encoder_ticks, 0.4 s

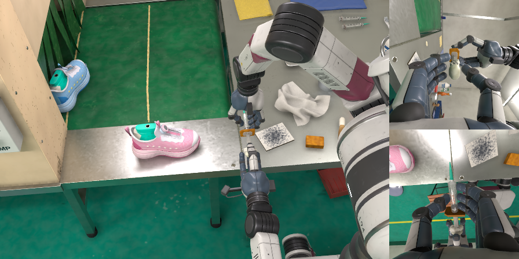R joints 145 -8 -37 133 -124 32 -79, 345 -389 204, 0 0 -100, -100 0 0, 10, tips 0 -16 145, 23 12 146, 0 12 146, -23 12 146. L joints 52 10 90 101 27 0 23, 348 -276 197, 0 -100 0, 0 0 100, 29, tips 0 24 144, 23 -16 145, 0 -23 147, -23 -22 146. Torso joints 251. Camera 483 502 1322, 2 -62 -79, -100 5 -6
3701,1959,1630,3558,634,2418,1155,10,0,-16,145,23,12,146,0,12,146,-23,12,146,2643,2167,3074,3192,2359,2051,2308,29,0,24,144,23,-16,145,0,-23,147,-23,-22,146,251

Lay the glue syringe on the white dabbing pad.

3701,1959,1631,3558,634,2418,1155,0,0,9,133,23,-2,140,0,-2,140,-23,-1,141,2643,2167,3074,3192,2359,2051,2308,50,0,35,145,23,-33,146,0,-32,147,-23,-33,147,251
